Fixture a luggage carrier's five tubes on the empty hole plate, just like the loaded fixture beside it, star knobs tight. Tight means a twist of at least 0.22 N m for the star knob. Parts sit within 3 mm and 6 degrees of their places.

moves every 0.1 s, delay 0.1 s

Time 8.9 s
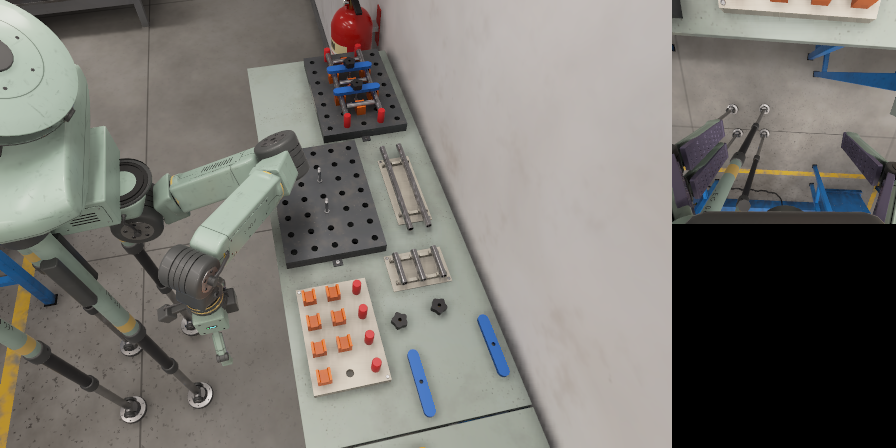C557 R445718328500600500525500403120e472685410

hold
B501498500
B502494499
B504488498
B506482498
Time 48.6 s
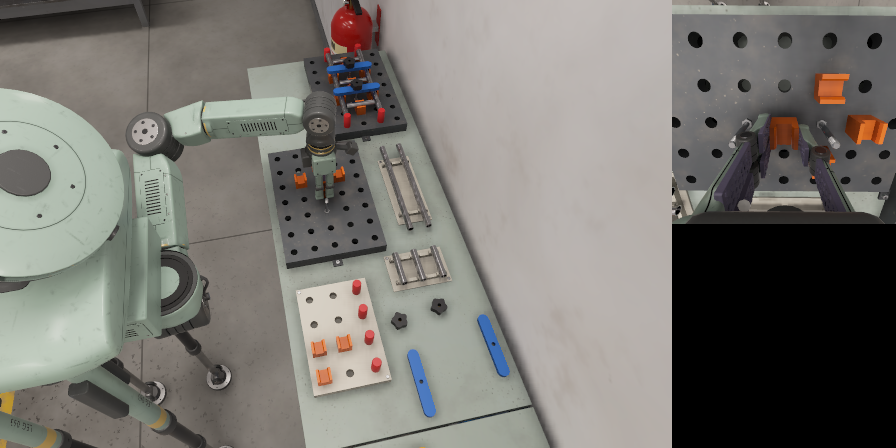C557 R492733427500600500480500598029e403685423

R500506500
R500505500
R500504500
R500503500
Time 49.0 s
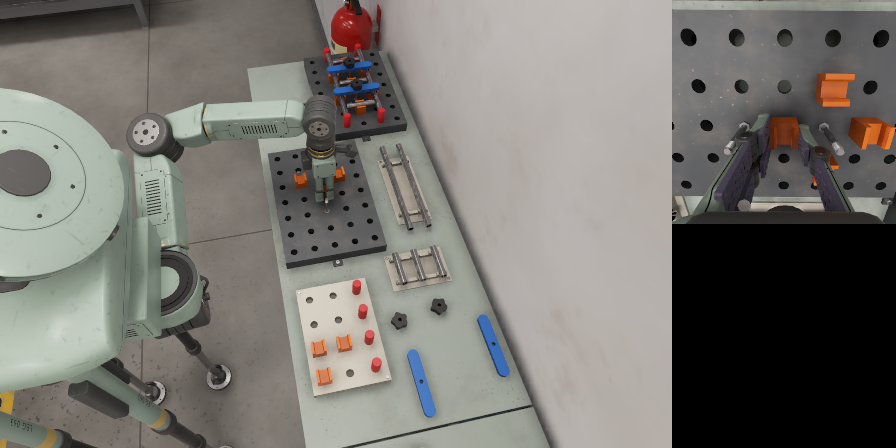C557 R492736428500600500480500598029e403687424

hold
hold
R500501500500500500512
hold
hold
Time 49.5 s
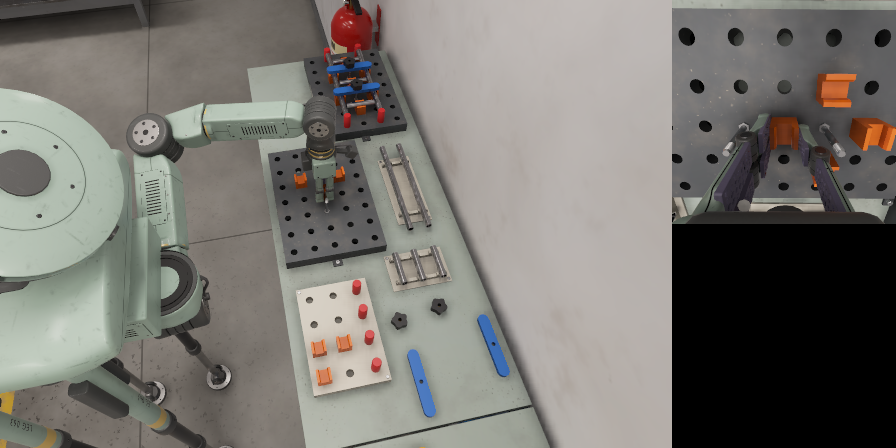C557 R492736427500600500480500598030e403687424

hold
hold
hold
R500494500
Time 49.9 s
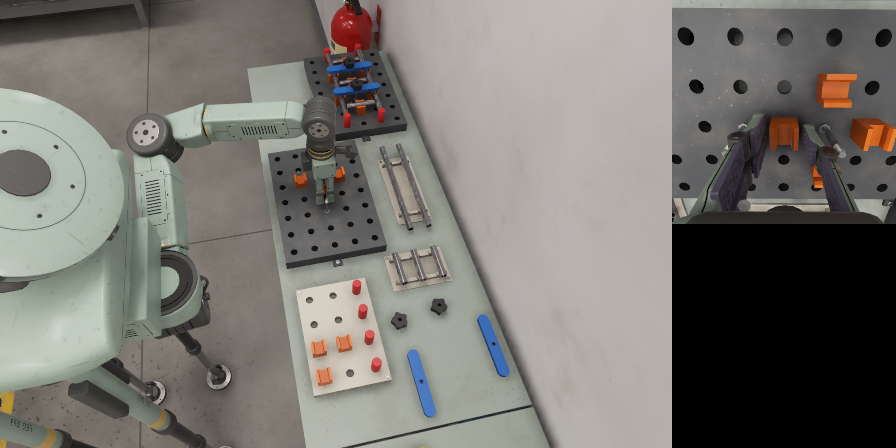C557 R492736428500600500480500598041e403687424

R500486500
R500475499
R500466497500502500500
R502464488500508500500
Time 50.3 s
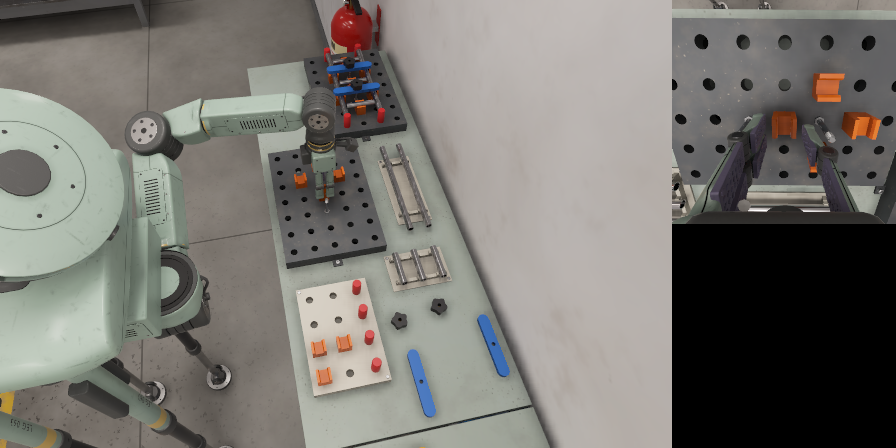C557 R492728427500600500481500598041e403684423

R503468477500514500500
R505475463500520500500e511497501
R506483454500523500500e514501503
R506491449500523501500
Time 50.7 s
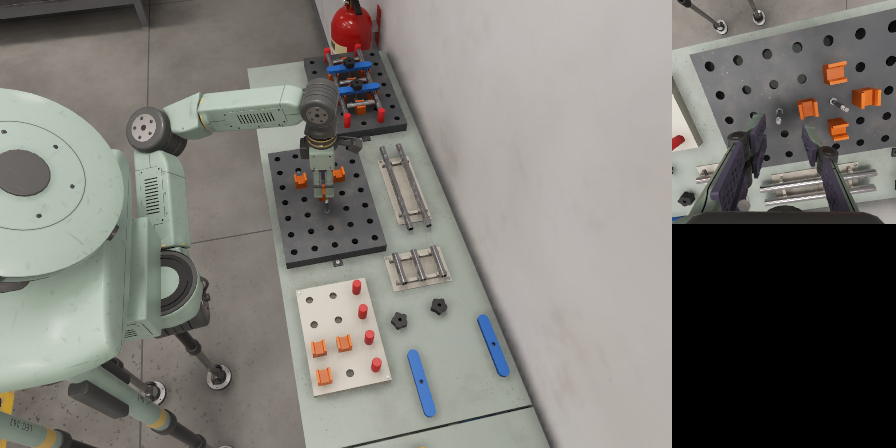C557 R494714412501600501509499600041e408680422

R506496447500524501500
R507499447499524500500
R507503447499524500500
R507505446499524500500
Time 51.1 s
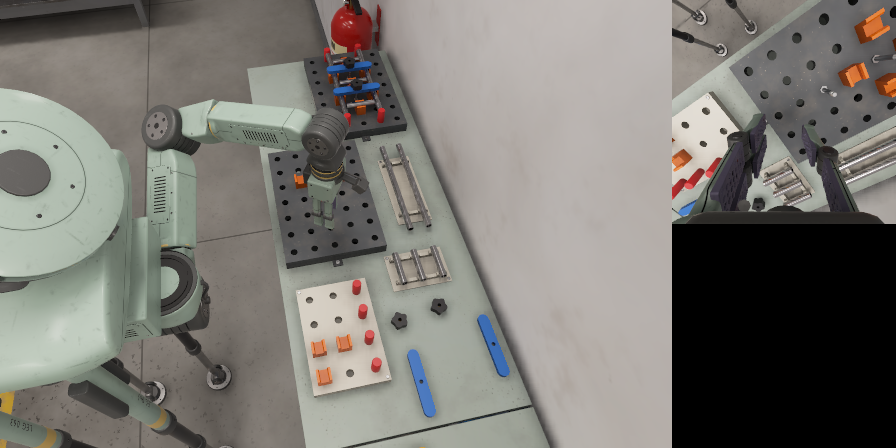C557 R497714389500600501544499590041e417679423

R507507446499524500500
R507509447499523500500
R507510447499524500500e542505498
R506511449499523500500e545508496
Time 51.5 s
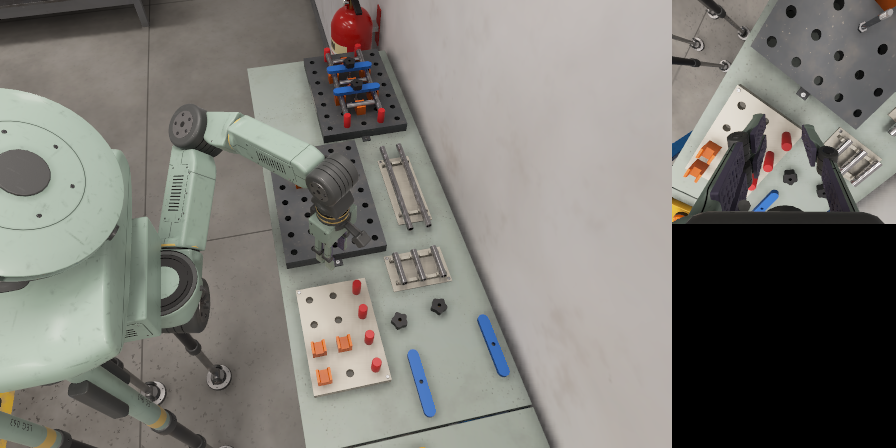C557 R499717368500600501570499572041e428678422

R507513448499523500500e546504491
R507514448499524500500
R506515450499524500500
R506515456499521500500
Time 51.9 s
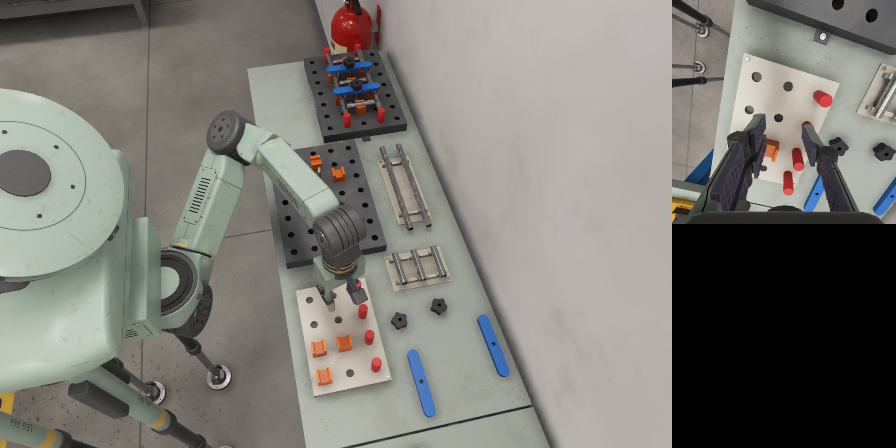C557 R502722345500600500591500542041e448680418

R505514464500517500500
R504514472500511500500
R502513481499506500500
R501512490
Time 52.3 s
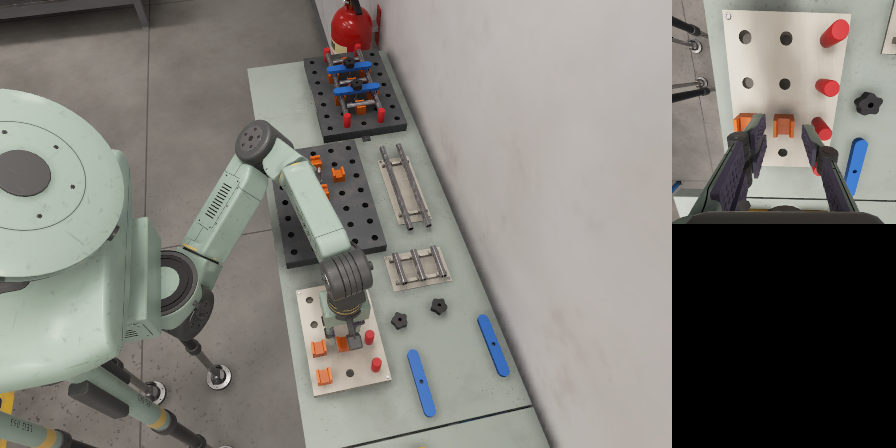C557 R504729331499600501598500521041e464680411

R501510497
R500506500
R500502500
hold
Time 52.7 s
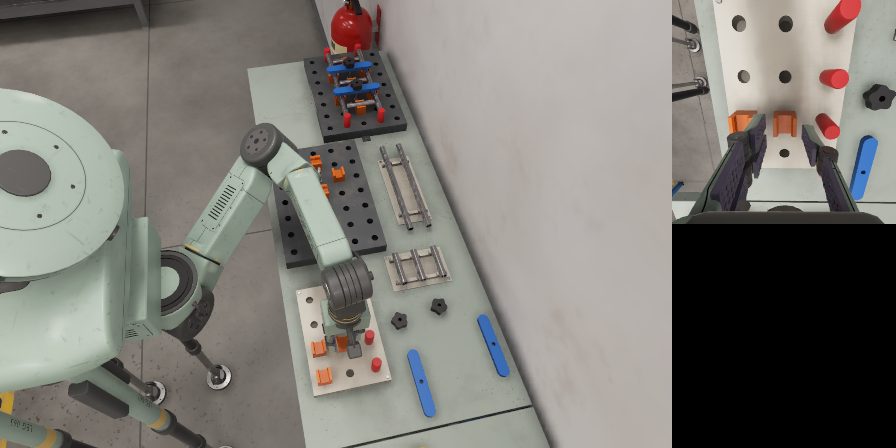C557 R504732329500600500598500520041e466682411

hold
R500506500
R500512500
R501514500
R501513500
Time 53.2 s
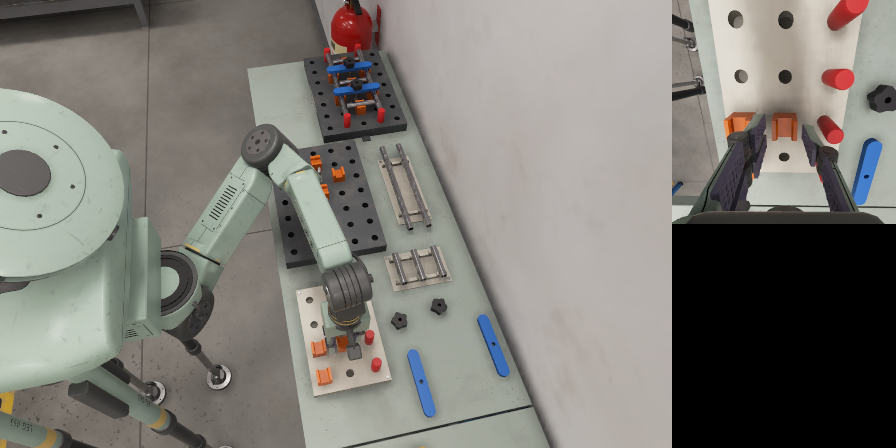C557 R504735329500600500598500520041e466683411

R500508500
R500504500
R500502500
hold
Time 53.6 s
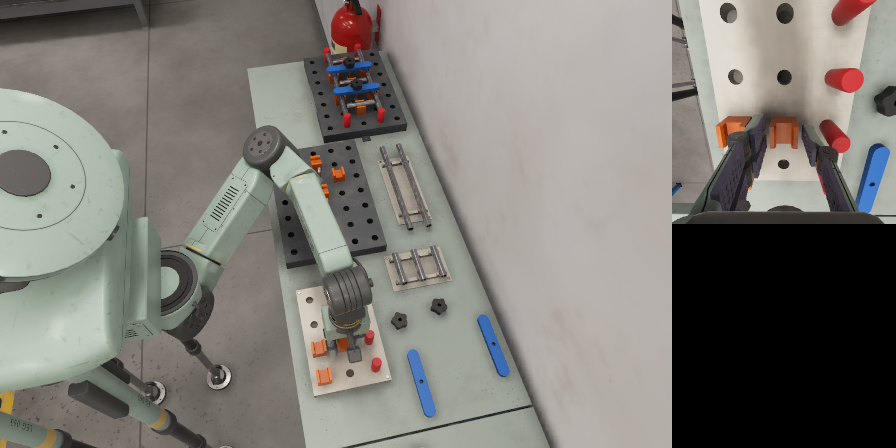C557 R504739329500600500598500520041e467685411

hold
R500500500500500500460
hold
hold
hold
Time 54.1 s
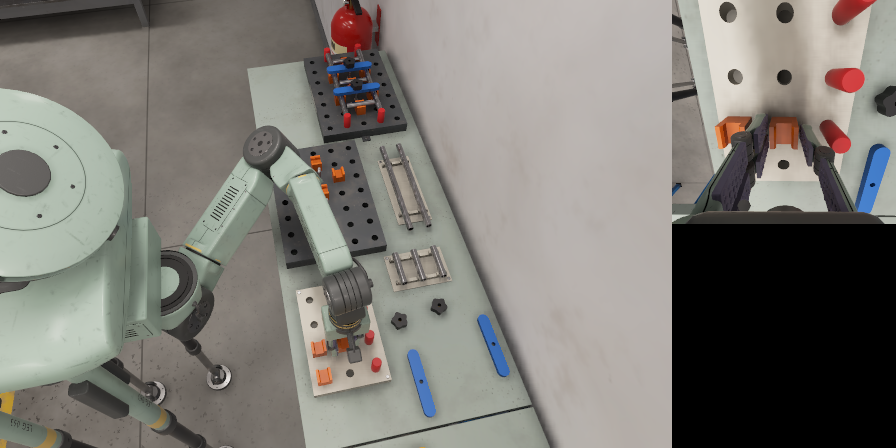C557 R504739329500600500598500520033e467685411

hold
hold
hold
hold
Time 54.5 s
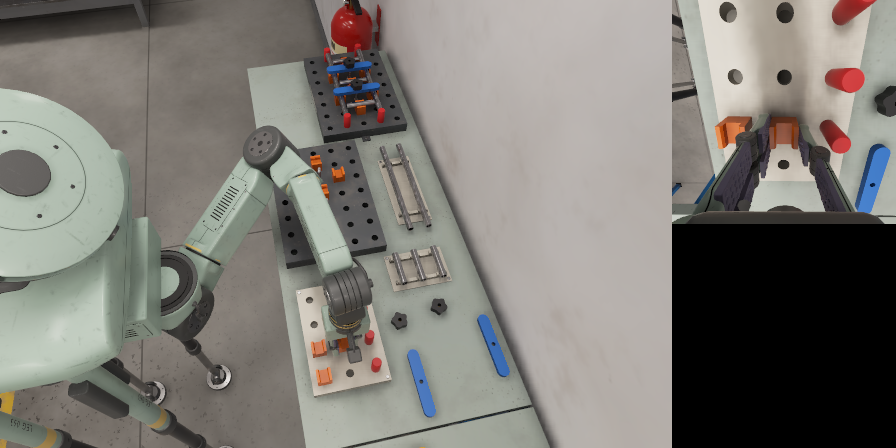C557 R504739329500600500598500520029e467685411

hold
hold
R500494500
R500487501
R500480501
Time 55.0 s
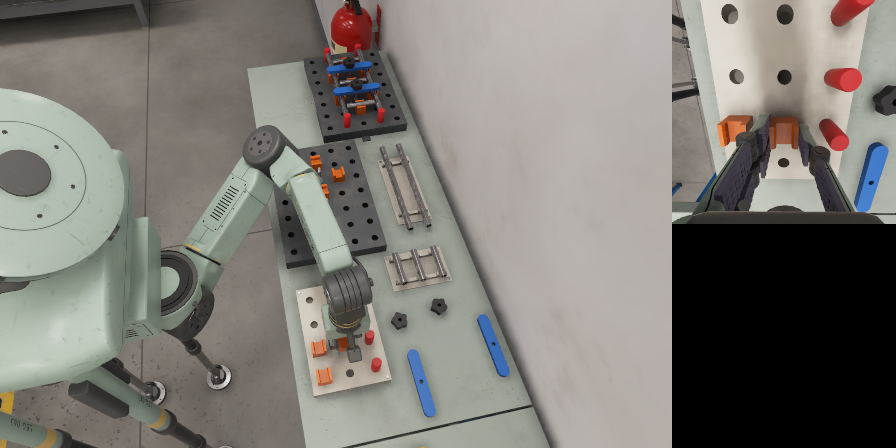C557 R504737329500600500598500520029e467684411

R500474504
R500475516
R501479529500500500500
R501484541
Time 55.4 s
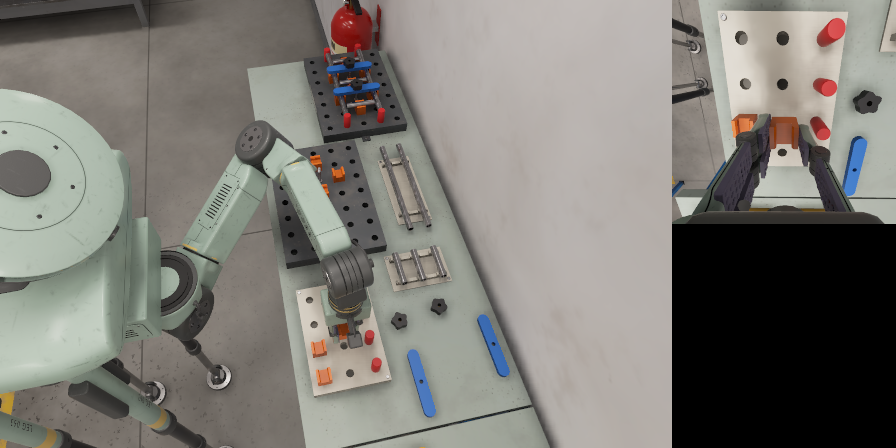C557 R504727334500600500598500520029e463681412

R501489548
R501493551e466510518
R501495552501500500500e460499514
R502497554e461499511
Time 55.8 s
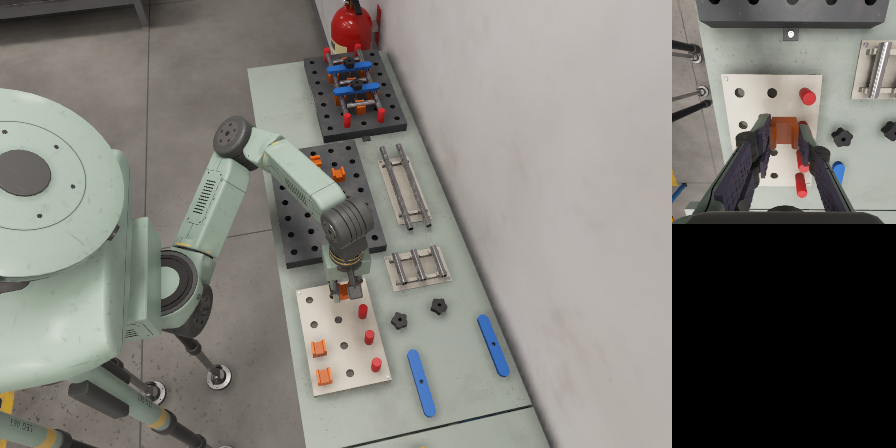C557 R505722358500600499598500520029e445685422

R502499552e464498508
R502501551e466496505
R501501552e472502505
R501502553e473501503
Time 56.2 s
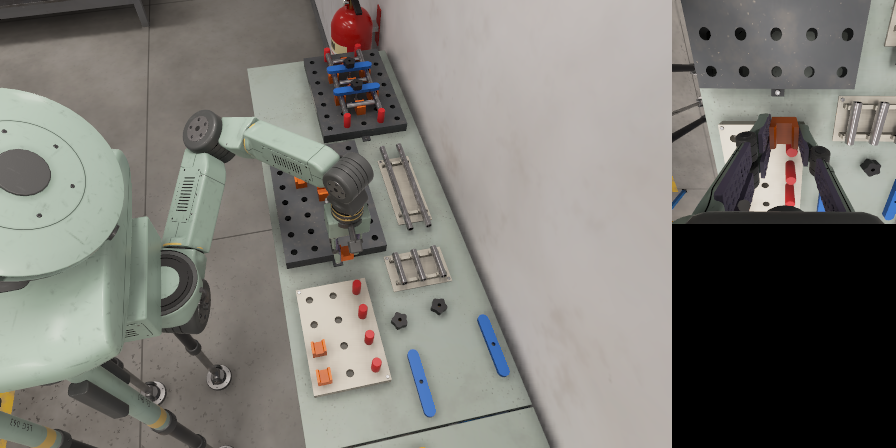C557 R506722382500600499598500520029e430686425

R502504551e475495500
R502505552e480500501
R501506550
R501508544
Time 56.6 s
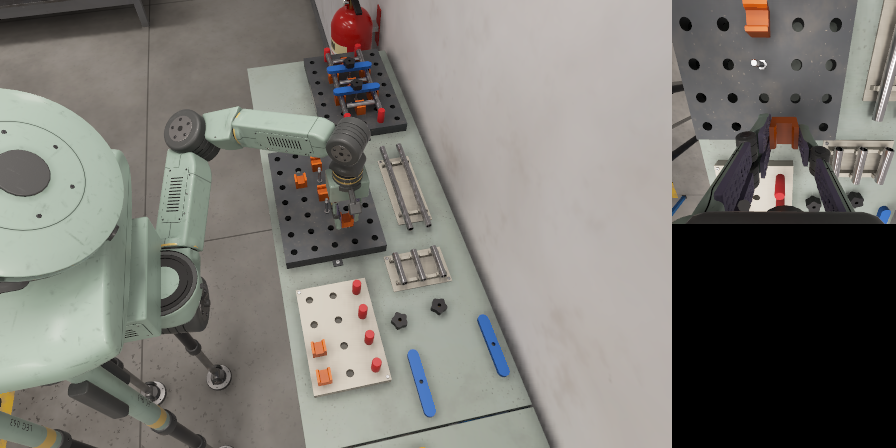C557 R506723401500600499598500520029e423686425

R501509536
R501509526e494500500
R501510519e493491497
R501510510e495494498
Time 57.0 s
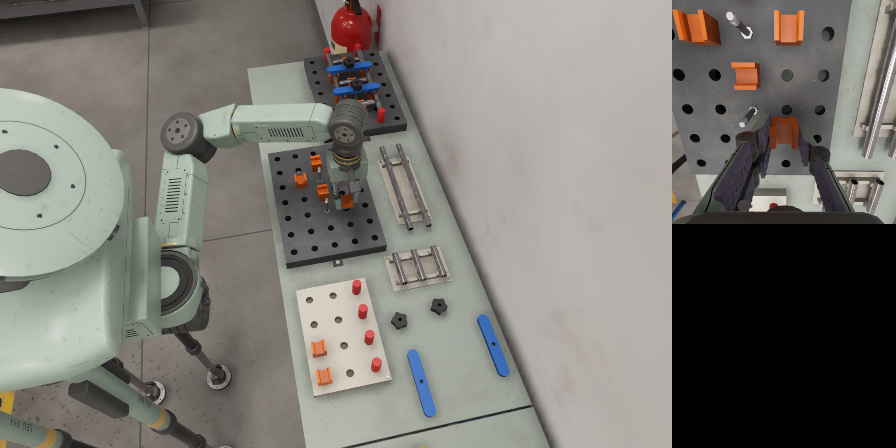C557 R507728417499600500598501520029e419687426

R501509502e497501500
R500506500
R500502500
hold
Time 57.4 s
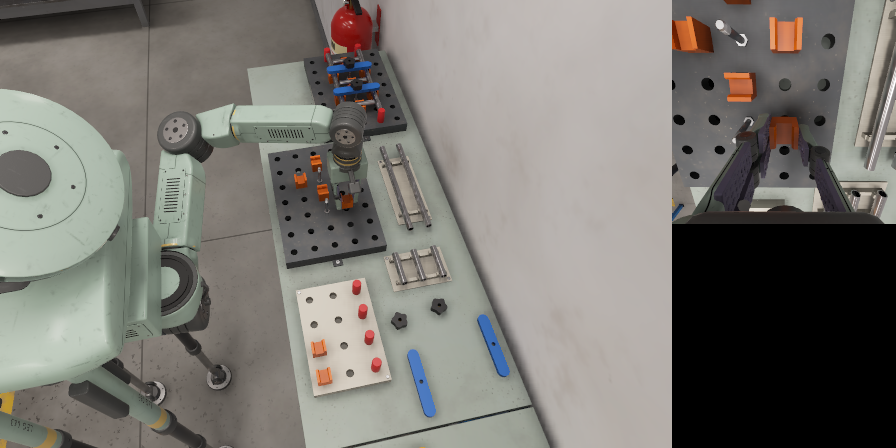C557 R507731418500600500598500520029e418688426

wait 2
R501501500
R501503500
R500505500
R500505500
R500505500
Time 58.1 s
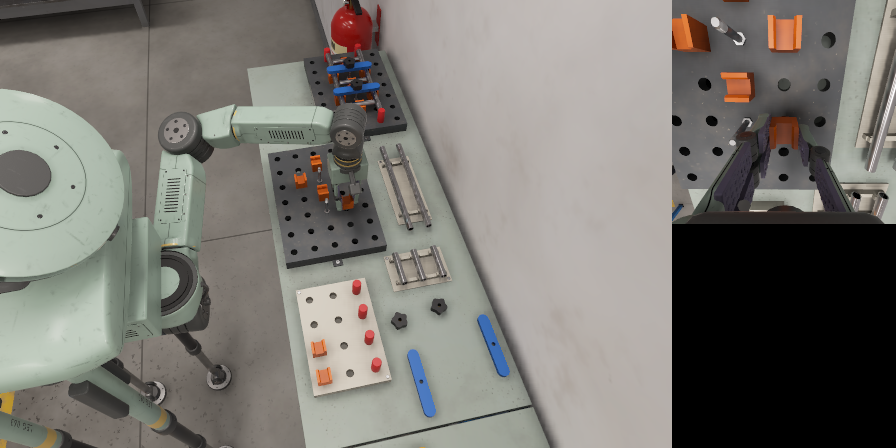C557 R507732418500600500598500520029e419688426

R500506500
R500506500
R500505500
R500504500
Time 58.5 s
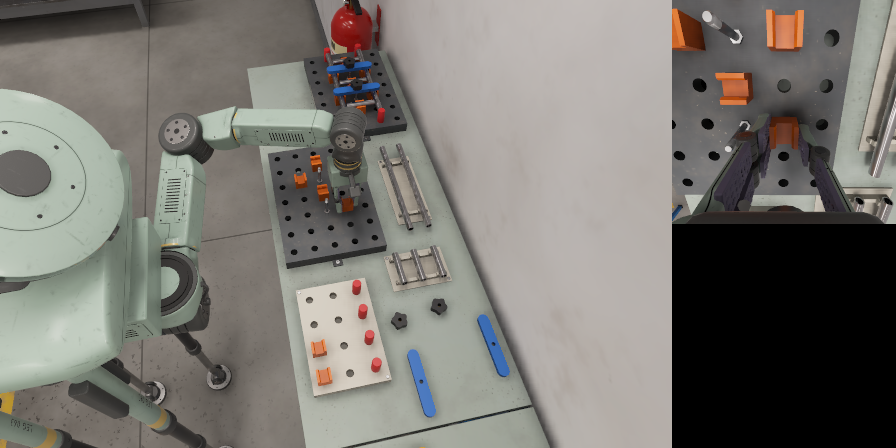C557 R507735418500600500598500520029e418690427

R500503500
hold
hold
R500501500500500500512
hold
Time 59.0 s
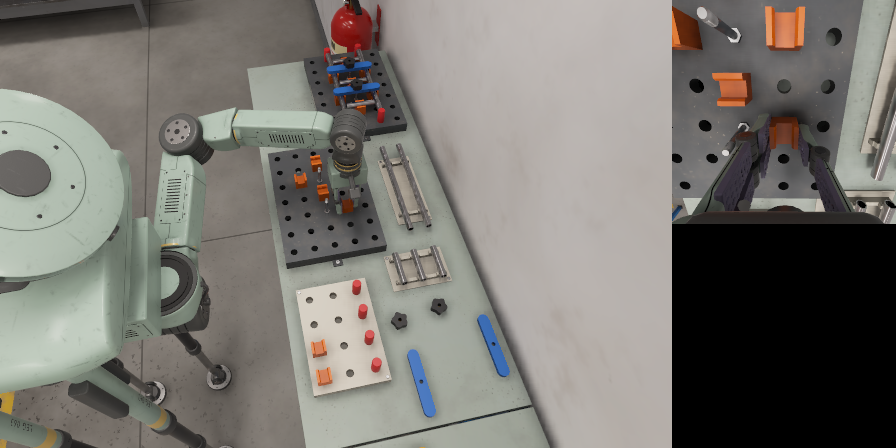C557 R507736418500600500598500520029e418690427

hold
hold
hold
hold
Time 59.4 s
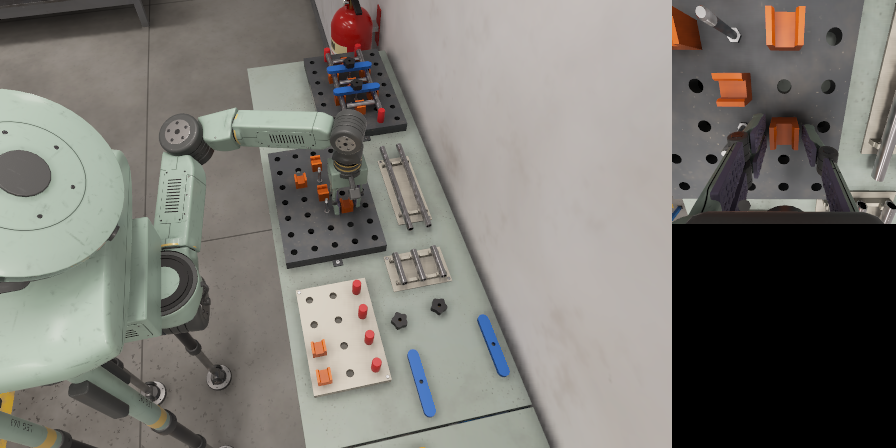C557 R507736418500600500598500520041e418690427

R500493500
R500486499
R499476497
R499468493
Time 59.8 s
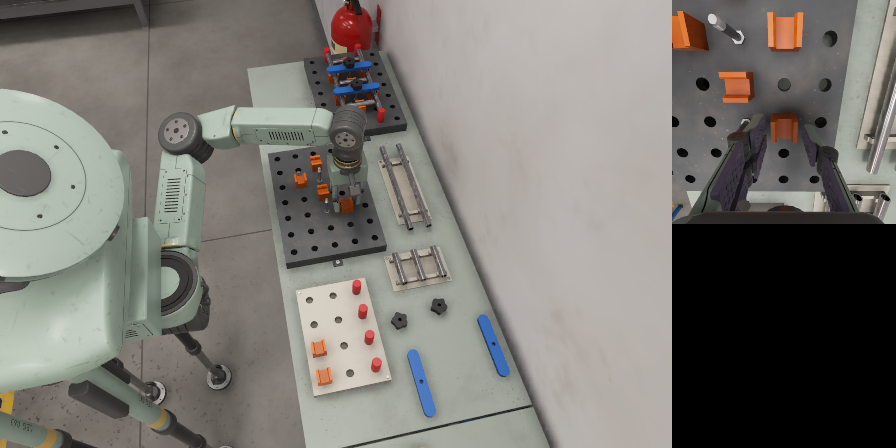C557 R507730417500600500598500520041e419687426

R497466481
R494470467
R492479456
R491487450
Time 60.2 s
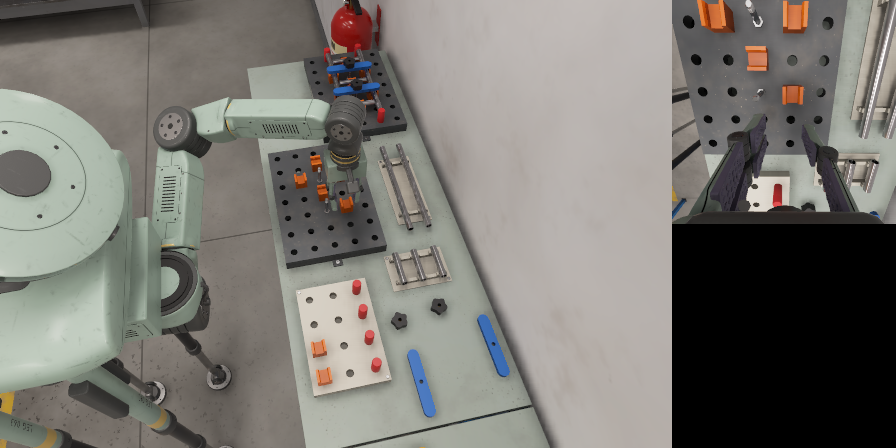C557 R505718407500600500598500520041e419681424

R491493448e507496499
R491498447e513502501
R491502447
R491504445
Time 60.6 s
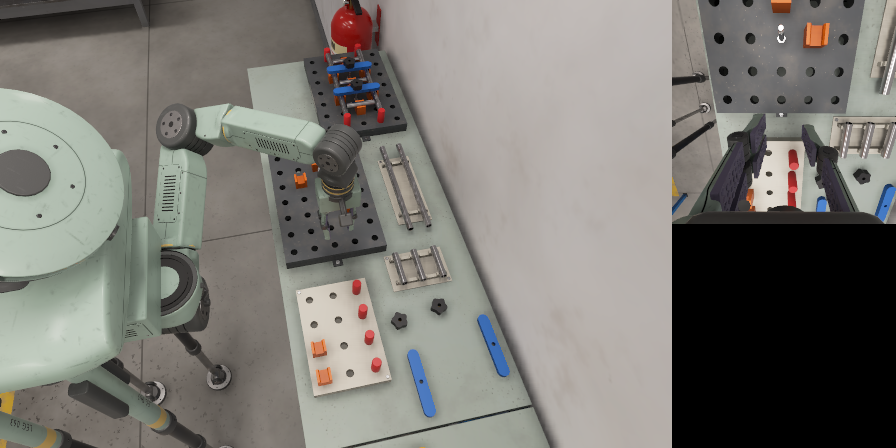C557 R500716381500600501598500520041e423678422

R490505446
R491508448e526501499
R491510448e531503498
R491511448e535502495
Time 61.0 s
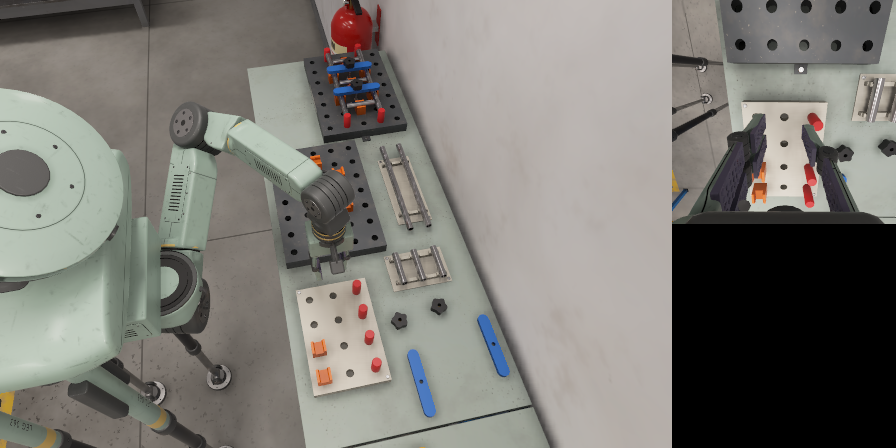C557 R497718360500600501598500520041e430675420

R491512448e541505493
R492514449e547510492
R493515455e542505488
R494514463e535504488
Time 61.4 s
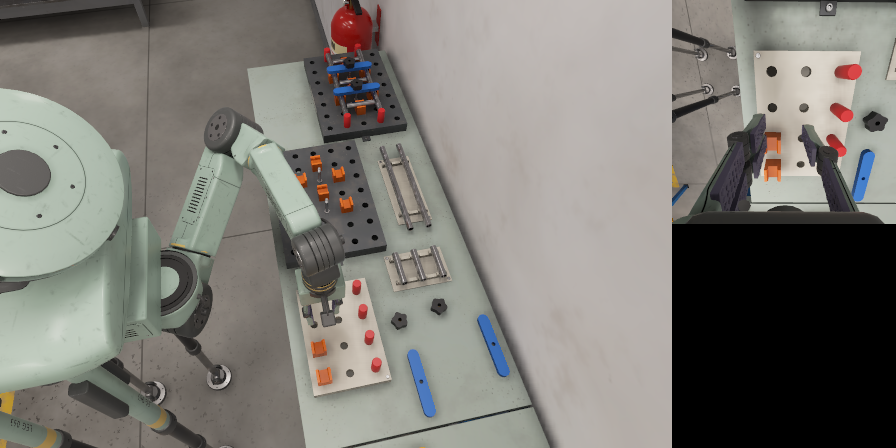C557 R493724338500600501598500520041e448677417

R495514472e531510490
R496514479e523510494
R498512489
R499510496
